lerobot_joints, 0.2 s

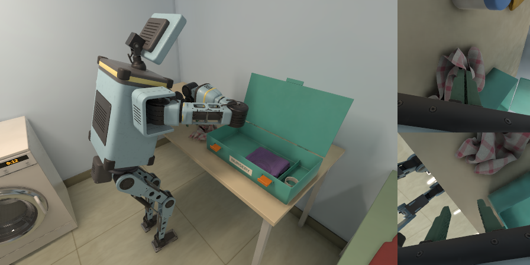R joints 104 37 -83 138 87 -96 31, 306 -123 963, 0 0 -100, 94 -34 0, 49. L joints 67 32 -68 122 29 -70 128, 462 26 877, 51 -43 -74, 56 -49 67, 2. Torso joints 442. Base. Camera -261 -943 1547, 50 67 -55, 79 -61 -2
{"right_j1.pos": 104.1, "right_j2.pos": 37.0, "right_j3.pos": -82.8, "right_j4.pos": 138.2, "right_j5.pos": 87.2, "right_j6.pos": -96.4, "right_j7.pos": 30.6, "right_grip.pos": 44, "left_j1.pos": 66.8, "left_j2.pos": 32.3, "left_j3.pos": -67.7, "left_j4.pos": 122.2, "left_j5.pos": 29.1, "left_j6.pos": -70.5, "left_j7.pos": 128.1, "left_grip.pos": 2, "t1.pos": 441.5, "forward.pos": 0.0, "left.pos": 0.0, "turn_left.pos": 0.0}

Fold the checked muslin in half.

{"right_j1.pos": 102.7, "right_j2.pos": 34.9, "right_j3.pos": -84.4, "right_j4.pos": 136.2, "right_j5.pos": 84.7, "right_j6.pos": -95.8, "right_j7.pos": 28.4, "right_grip.pos": 41, "left_j1.pos": 70.1, "left_j2.pos": 34.2, "left_j3.pos": -68.4, "left_j4.pos": 120.6, "left_j5.pos": 38.1, "left_j6.pos": -66.9, "left_j7.pos": 118.1, "left_grip.pos": 0, "t1.pos": 441.5, "forward.pos": 0.0, "left.pos": 0.0, "turn_left.pos": 0.0}
